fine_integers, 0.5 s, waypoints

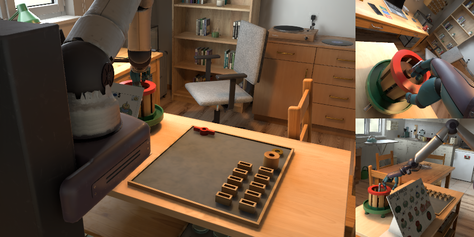R 679 273 186, 18 8 -98, 81 56 19, 39, tips 15 20 124, 23 73 126, 6 74 125, -10 41 65, -21 39 59. Base. Camera -424 -427 651, 82 39 -41, 43 -90 1
67865,27302,18594,14056,26585,2317,3874,1477,1980,12436,2320,7330,12554,586,7378,12533,-982,4131,6474,-2108,3864,5920,0,0,0

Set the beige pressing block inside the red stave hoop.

67135,16390,21131,15506,25857,2049,7031,1478,394,12432,2320,8907,12552,585,8953,12531,-982,4033,6568,-2084,3875,5903,-1,-1,0
